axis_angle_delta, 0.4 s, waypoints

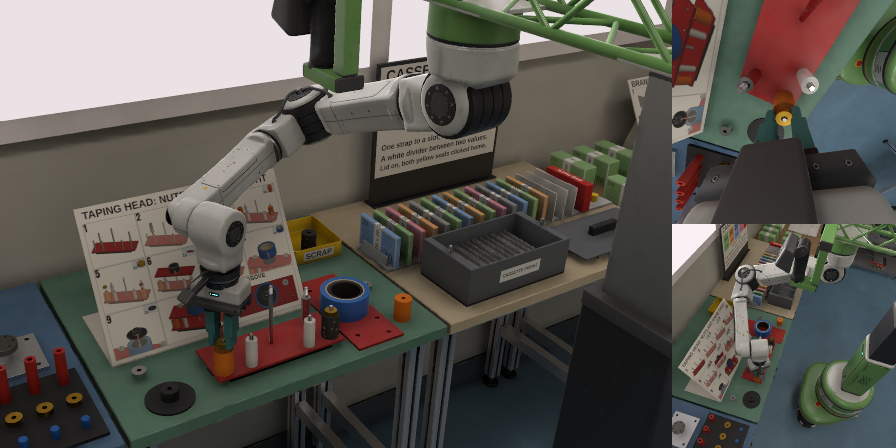R 517 346 89, 0 0 -100, -79 -61 0, 23. Base. Camera -572 830 931, 74 -49 -46, -54 -84 4

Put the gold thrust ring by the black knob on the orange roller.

position: 0.0 0.0 -0.7; rotation: -0.02 0.01 -1.00 0.5; gripper: 3.8
base: 0.0 0.0 0.0
